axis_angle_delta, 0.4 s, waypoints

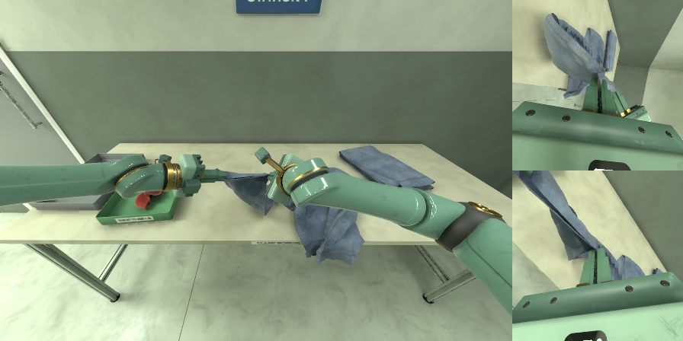R 537 -48 1077, 79 22 -58, 61 -43 67, 2. L 537 103 1080, 52 -75 -41, 2 -47 88, 3. Base. Head 0 37. Camera 151 0 1394, 80 0 -60, 0 -100 0

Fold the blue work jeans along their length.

right position: 0.0 -0.8 0.1; rotation: -0.10 -0.27 -0.96 0.4; gripper: 0.0
left position: 0.0 0.1 0.0; rotation: 0.89 0.06 0.45 0.2; gripper: 0.2
base: 0.0 0.0 0.0
head: -0.1 0.1
